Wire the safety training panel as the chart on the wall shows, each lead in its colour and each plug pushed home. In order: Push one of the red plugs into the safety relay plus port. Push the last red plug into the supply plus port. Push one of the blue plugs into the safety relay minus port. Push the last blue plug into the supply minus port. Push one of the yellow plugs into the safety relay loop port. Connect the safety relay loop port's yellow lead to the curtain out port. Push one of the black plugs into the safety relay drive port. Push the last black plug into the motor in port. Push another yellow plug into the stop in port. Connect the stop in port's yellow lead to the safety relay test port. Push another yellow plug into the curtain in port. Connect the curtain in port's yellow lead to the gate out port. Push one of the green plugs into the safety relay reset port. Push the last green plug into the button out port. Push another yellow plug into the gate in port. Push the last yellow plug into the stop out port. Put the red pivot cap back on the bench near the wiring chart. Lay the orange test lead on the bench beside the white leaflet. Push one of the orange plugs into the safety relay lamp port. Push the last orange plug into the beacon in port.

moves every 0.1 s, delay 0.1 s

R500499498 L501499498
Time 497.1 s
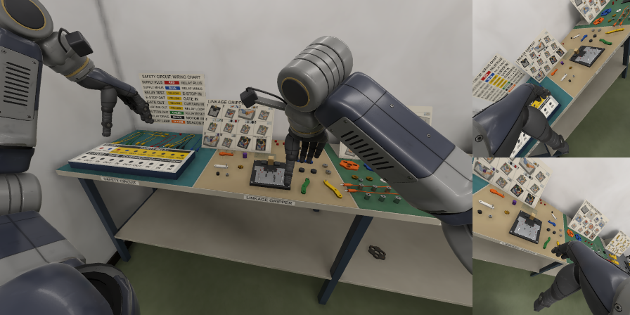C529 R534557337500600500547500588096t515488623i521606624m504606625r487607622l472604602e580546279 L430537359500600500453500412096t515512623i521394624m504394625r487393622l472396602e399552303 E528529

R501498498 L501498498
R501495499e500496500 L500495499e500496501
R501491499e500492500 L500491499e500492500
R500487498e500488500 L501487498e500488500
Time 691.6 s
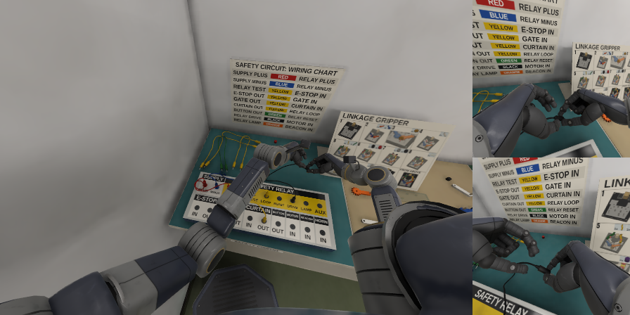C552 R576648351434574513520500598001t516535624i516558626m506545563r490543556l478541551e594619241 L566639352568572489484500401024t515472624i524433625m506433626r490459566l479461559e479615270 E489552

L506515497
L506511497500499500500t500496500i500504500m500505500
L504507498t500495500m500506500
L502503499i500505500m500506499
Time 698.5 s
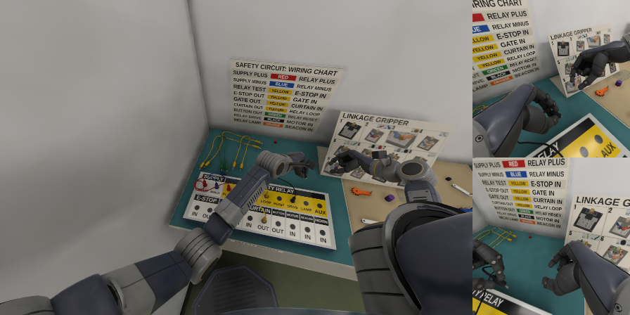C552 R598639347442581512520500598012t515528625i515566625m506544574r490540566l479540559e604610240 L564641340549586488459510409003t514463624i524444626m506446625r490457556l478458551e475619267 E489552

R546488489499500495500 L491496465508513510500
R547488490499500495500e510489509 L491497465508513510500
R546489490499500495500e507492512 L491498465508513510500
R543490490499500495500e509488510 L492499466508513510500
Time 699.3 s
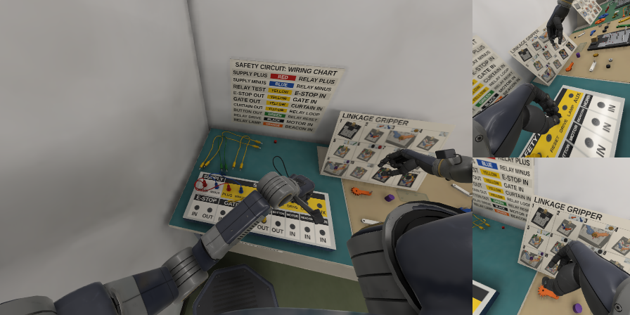C552 R637631339457590509520500598012t515528625i515566625m506544574r490540566l479540559e612599246 L556640311517599499424513436003t514463624i524444626m506446625r490457556l478458551e467627258 E489552

L495504477508513510500
L496506480508513510500
L497508484508513510500
L498511487508512510500
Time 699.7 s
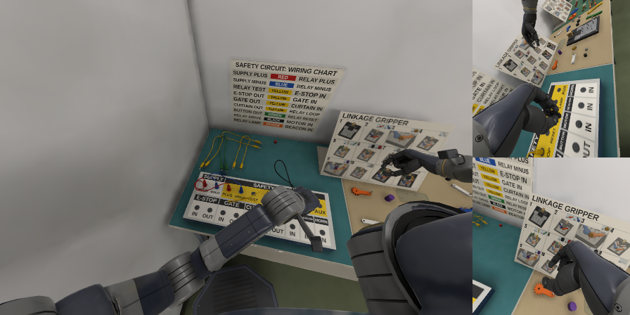C552 R639631339459591508520500598012t515528625i515566625m506544574r490540566l479540559e612599247 L553643301501599512410506456003t514463624i524444626m506446625r490457556l478458551e466628256 E489552

L498517490506509507500
L497522493503506504500
L498521496
L499517498
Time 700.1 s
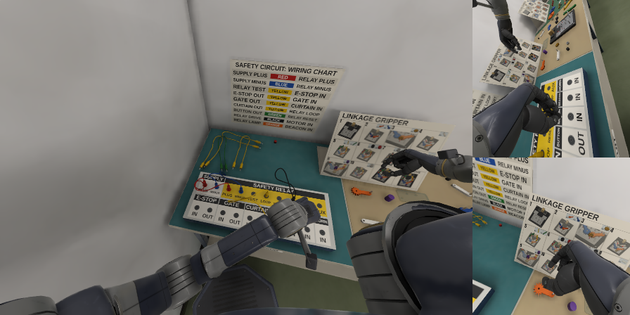C552 R638631339459591509520500598012t515528625i515566625m506544574r490540566l479540559e612599247 L552651298493598519405500468003t514463624i524444626m506446625r490457556l478458551e463629254 E489552

L499509499
L499503499
hold
hold
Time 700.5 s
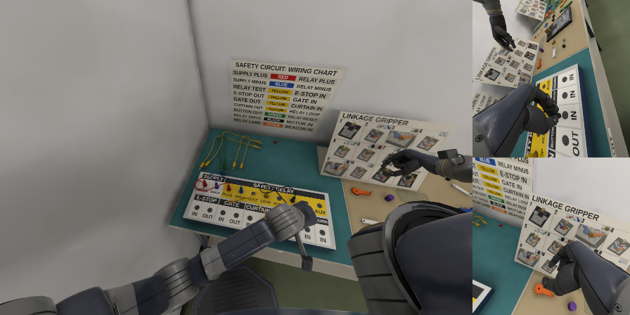C552 R638631339459591509520500598012t515528625i515566625m506544574r490540566l479540559e612599247 L552655298493598519405500468003t514463624i524444626m506446625r490457556l478458551e463630253 E489552

hold
L499502498496500498500
L500504498493500497500
L500504500495500498500
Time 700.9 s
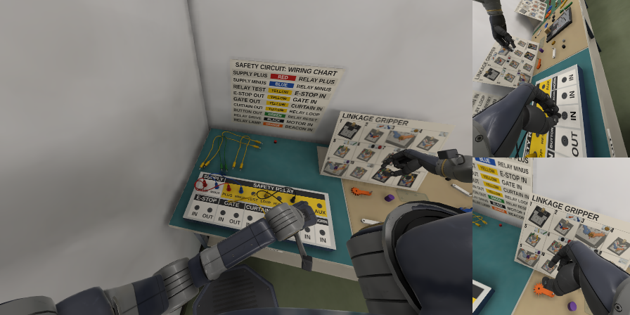C552 R638631339459591509520500598012t515528625i515566625m506544574r490540566l479540559e612599247 L552656297495599515405500468003t514463624i524444626m506446625r490457556l478458551e462630254 E489552

L500503502
L500503503
L500502502
L500502500
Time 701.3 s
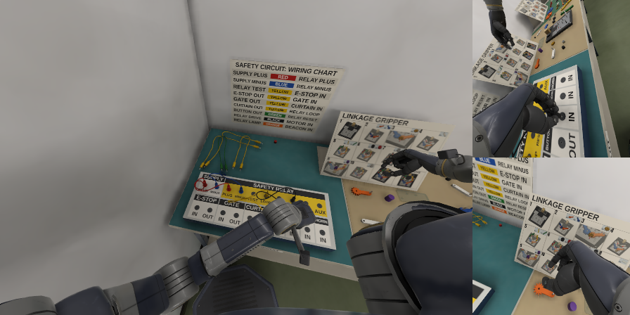C552 R638631339459591509520500598012t515528625i515566625m506544574r490540566l479540559e612599247 L553657298496599512405500468003t514463624i524444626m506446625r490457556l478458551e463630254 E489552

L499503499
L498504498
L498503498
L498502498
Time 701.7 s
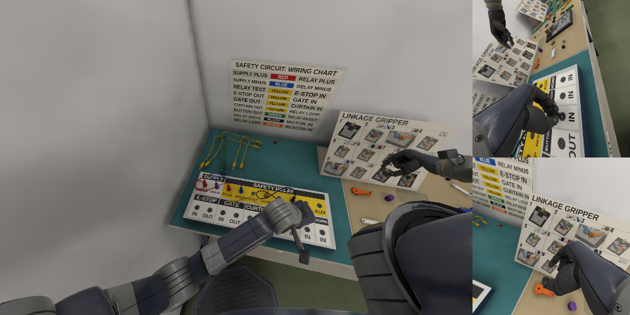C552 R638631339459591509520500598012t515528625i515566625m506544574r490540566l479540559e612599247 L553658299496599512405500468003t514463624i524444626m506446625r490457556l478458551e462630254 E489552

hold
hold
L498503499
L498505499t502485495
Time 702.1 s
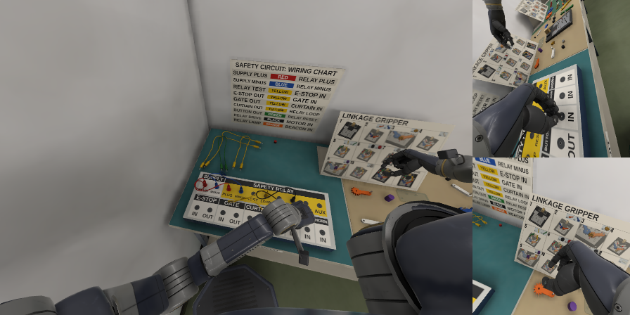C552 R638631339459591509520500598012t515528625i515566625m506544574r490540566l479540559e612599247 L553659298497599512405501468003t514463624i524444626m506446625r490457556l478458551e462630254 E489552

L498507498
L497509498t502486495i498510496m500506497
L498507498
Lt502489497i498507498m500504498
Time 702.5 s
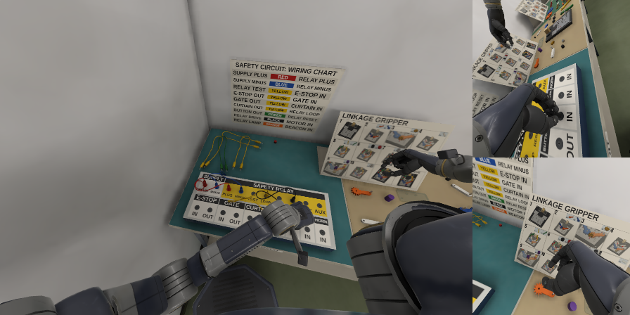C552 R639631339459591509520500598012t515528625i515566625m506544574r490540566l479540559e613599247 L553660299497599513405501468003t514463624i525445626m506446625r490457556l478458551e462630253 E489552

L498503499t501496499i499502500m500501500
L499498499t500501500i500499500m500499500
L498493498502500502500t500502500i500498500m500498500
L498489497505500502500t500503500i500497500m500497500
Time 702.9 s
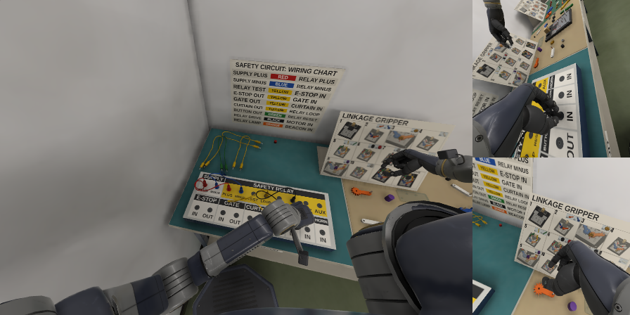C552 R639631339459591509520500598012t515528625i515566625m506544574r490540566l479540559e612599247 L552659298496599512405500468006t514465624i525444626m506445625r490457556l478458551e462630253 E489552

R499498498 L498491497t500503500i500496500m500496500
L498496497i499496500
Lt501501500i499496499m500497500r500501502l500501501
Lt501494500i499508499m500504500r500503511l501503509
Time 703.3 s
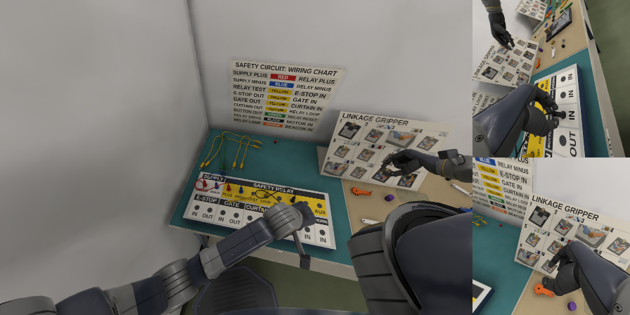C552 R639631339459591509520500598012t515528625i515566625m506544574r490540566l479540559e612599247 L552656298495598516405500468014t514468624i524439626m506440625r490457556l478459551e462630253 E489552

Li500507499r500503510
Lt501494500m500505500l501501506
Lt500495500i500505500m500505500
L499500499t500495500m500500499
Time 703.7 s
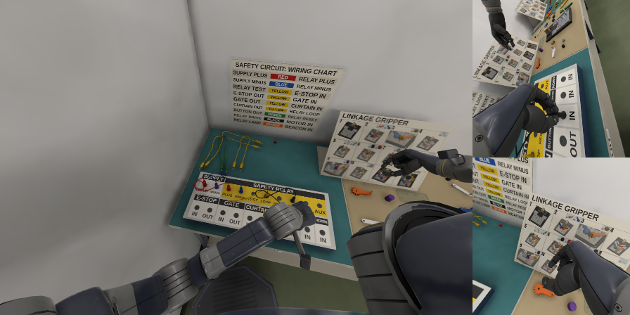C552 R639631339459591508520500598012t515528625i515566625m506544574r490540566l479540559e612599247 L552656298495599516405500468002t515462625i524446625m506444626r490460566l479461559e462630253 E489552

L499502498t500499499i500501499m500501499
L499504498t501492497i499504498m500506498r500500499l500500499
L498507498t501488496i498506498m500509498r500500497l500500497
L497510498t502485495i498507498m499510497l501500497
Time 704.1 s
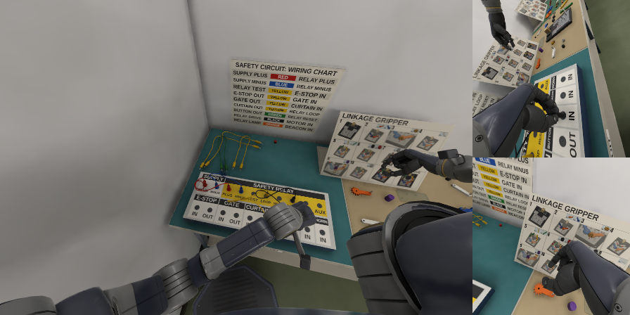C552 R639631339459591509520500598012t515528625i515566625m506544574r490540566l479540559e612599247 L552657298495598517405501468000t515461624i524448625m506444626r490460565l479461559e462630253 E489552

L496514497500500501500r500500497
L496517497r500500497l501499497
L496518497t502486495
L495517496r500500497l500500498
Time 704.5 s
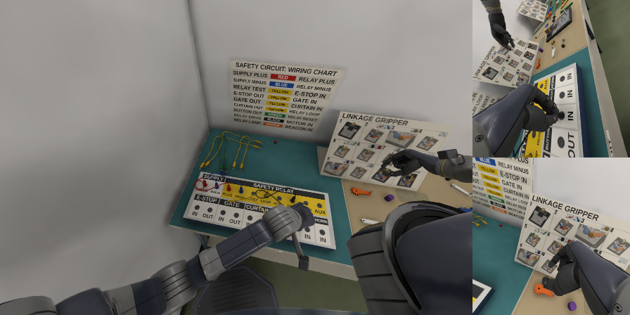C552 R639631339459591509520500598012t515528625i515566625m506544574r490540566l479540559e613599247 L553659298496598518405503468000t514459624i523450625m505445626r490460561l479460555e461631253 E489552

Lr500500497l500500498
L495516497
hold
Lr499499498l500499499
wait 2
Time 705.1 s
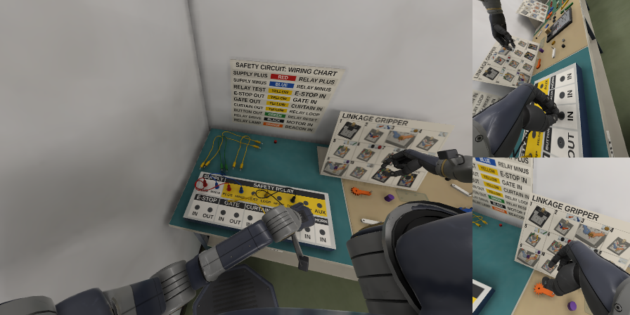C552 R639631339459591509520500598012t515528625i515566625m506544574r490540566l479540559e613599247 L553659298497598519405503468000t514459624i523450625m505445626r490459557l479460552e461631253 E489552

Re498504503 Lr500498499l500499499
Re494510508
Re491514512
Re491514514
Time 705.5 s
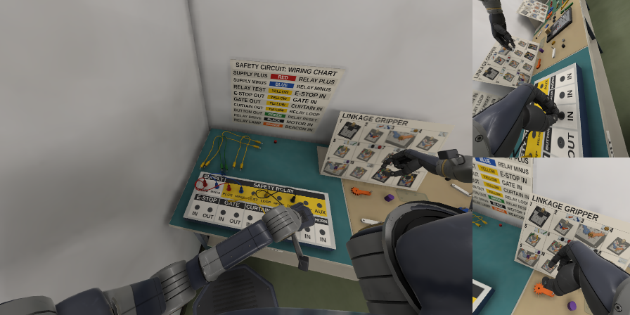C552 R639631339459591509520499598012t515528625i515566625m506544574r490540566l479540559e610603250 L553659298497598519405503468000t514459624i523450625m505445626r490458556l478459551e461631253 E489552

Re491513514
Re491512514
Re492509512
hold
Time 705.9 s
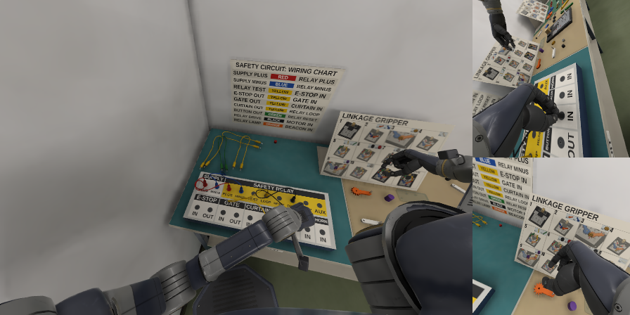C552 R639631339459591509520499598012t515528625i515566625m506544574r490540566l479540559e607607255 L553659298497598519405503468000t514459624i523450625m505445626r490458556l478459551e461631253 E489552

hold
hold
Rt500499500i500501500 L497507498t502488496i499504498m500508496
L498499499t501496498i500497499m501502497r500501502l500501501
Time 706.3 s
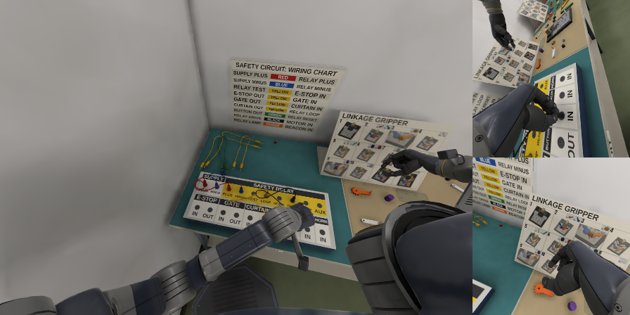C552 R639631339459591509520500598012t515528625i515566625m506544574r490540566l479540559e606609256 L553659298496598518405502468000t514459624i523450625m505445626r490458556l478459551e461631253 E489552

L499498499t501508500i501488501m501494498r500502507l501502505
L499497499t500505501i501494501m501499499r500502509l501502508
L499494499t500514501i501487501m500491500
L499492499t500506501i499495500m500496501r500500504
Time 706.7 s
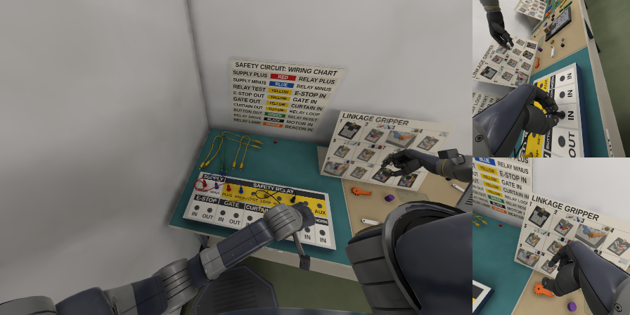C552 R639631339459591509520500598013t515527625i515566625m506544574r490540566l479540559e606608255 L552657298494598517405500468011t515466625i525440626m506440625r490460565l479461558e462630253 E489552

L499488499t500512500i499489500m500489500
L499484499t500502500i499498500m500498500
L500480499t500509500i500492500m500491500
L499476499t500499500i500501500m500501500
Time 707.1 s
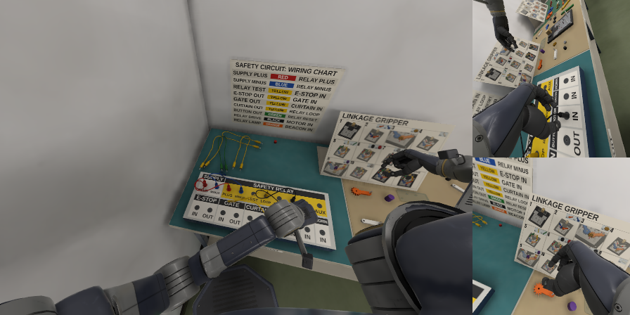C552 R639631339459591509520500598013t515527625i515566625m506544574r490540566l479540559e606609255 L552652298494598517405500468026t515474625i524433626m506433625r490460566l479461559e463630254 E489552

L499471498
L499472498
L500482499
hold
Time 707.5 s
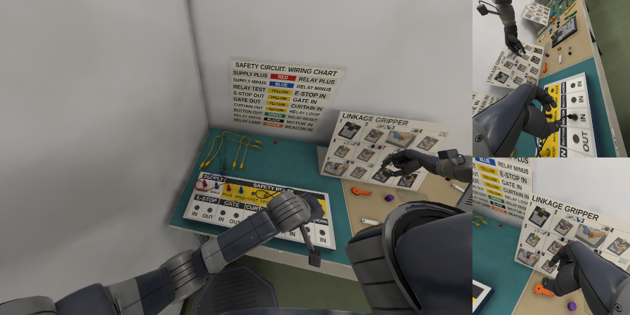C552 R639631339459591509520500598013t515527625i515566625m506544574r490540566l479540559e606609256 L552640298494598517405500468025t515473625i524433626m506433625r490460566l479461559e467627258 E489552

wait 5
L499500499
hold
hold
B500500505
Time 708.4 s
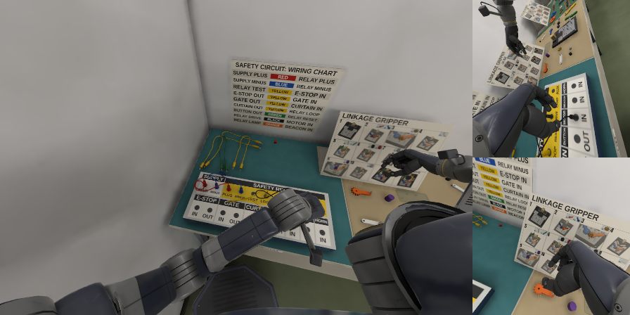C552 R639631339459591509520500598013t515527625i515566625m506544574r490540566l479540559e606609255 L552640298494598517405500468025t515473625i524433626m506433625r490460566l479461559e467627258 E489552

B501501519
B503502536
B504502549
B504502555
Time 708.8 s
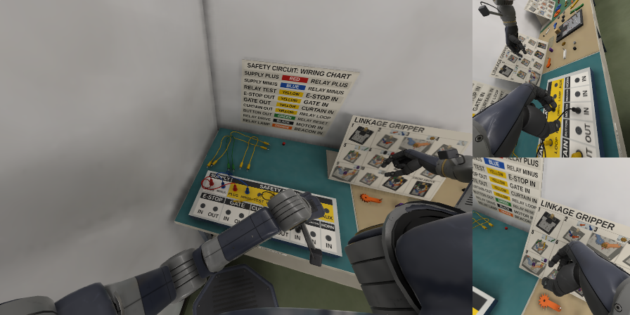C552 R638631339459591509520499598013t515527625i515566625m506544574r490540566l479540559e606609254 L552640298494598517405500468025t515473625i524433626m506433625r490460566l479461559e467627259 E489552

B504502552
B503502540
B501501523
hold
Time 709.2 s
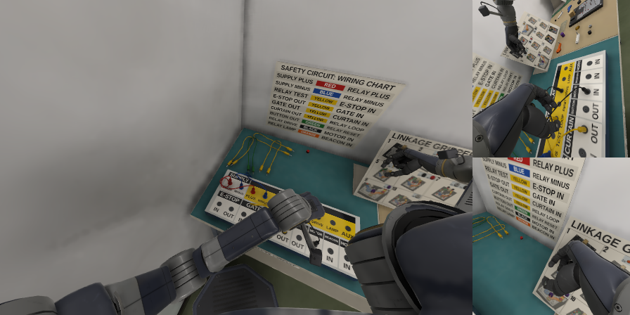C552 R639631338459591508520500598013t515527625i515566625m506544574r490540566l479540559e606608255 L552640298495598516405500468025t515473625i524433626m506433625r490460566l479461559e468627257 E489552

hold
hold
hold
hold
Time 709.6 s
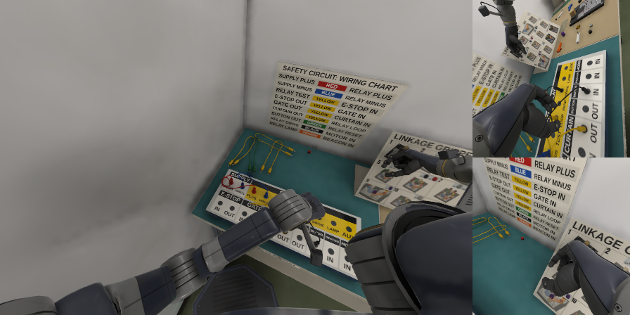C552 R639631339459591509520500598013t515527625i515566625m506544574r490540566l479540559e605609256 L552640298494598517405500468025t515473625i524433626m506433625r490460566l479461559e467627259 E489552

hold
hold
hold
hold
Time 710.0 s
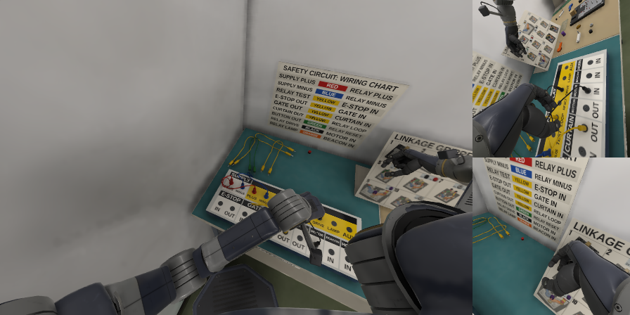C552 R639631339459591508520500598013t515527625i515566625m506544574r490540566l479540559e606609255 L552640298494598517405500468025t515473625i524433626m506433625r490460566l479461559e467627258 E489552

R499499499e498502506
Re495505510
hold
Re498502505
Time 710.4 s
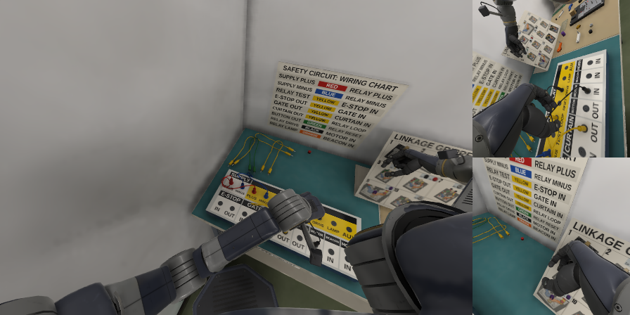C552 R639631339459591509520500598013t515527625i515566625m506544574r490540566l479540559e604610257 L552640298494598517405500468025t515473625i524433626m506433625r490460566l479461559e467627258 E489552

hold
hold
R485498505e499502496 L487498504
R471497512e498503491 L475498510
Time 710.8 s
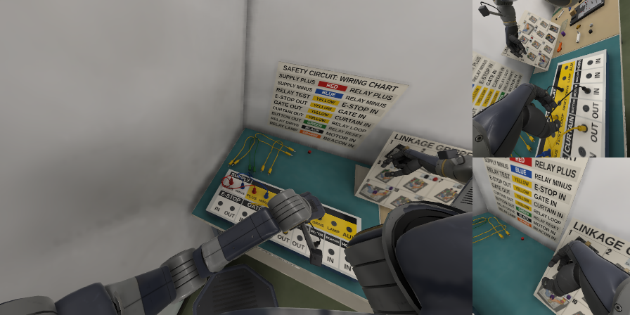C552 R636631340459591509520500598013t515527625i515566625m506544574r490540566l479540559e603611258 L550640299494598517405500468025t515473625i524433626m506433625r490460566l479461559e466627258 E489552

R467498513e499502489 L472499511
R471500511e500500490 L476500509
R483500505e501499494 L486500504
hold
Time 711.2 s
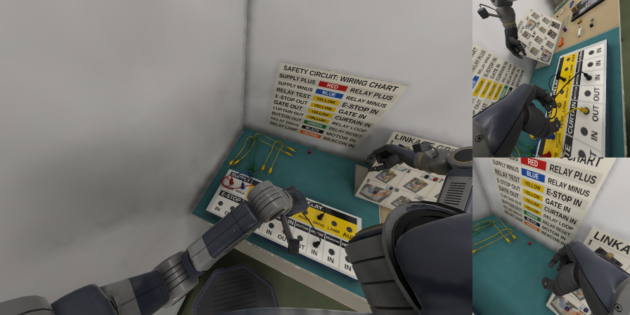C552 R625631345459591508520500598013t515527625i515566625m506544574r490540566l479540559e604612254 L541640303495598517405500468025t515473625i524433626m506433625r490460566l479461559e462629256 E489552

R500500499
hold
R499499499
hold
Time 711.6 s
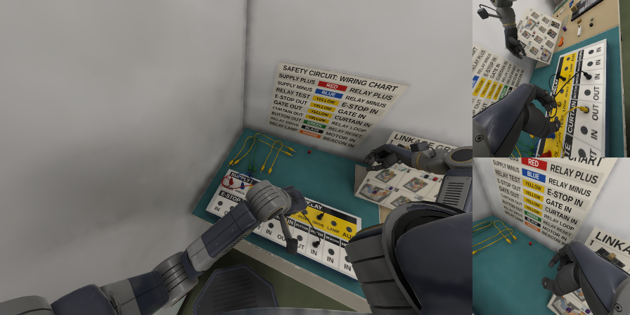C552 R625631345459591509520500598013t515527625i515566625m506544574r490540566l479540559e603611253 L541640303494598517405500468025t515473625i524433626m506433625r490460566l479461559e461629256 E489552

L498499500
R499498498
L499499499
hold
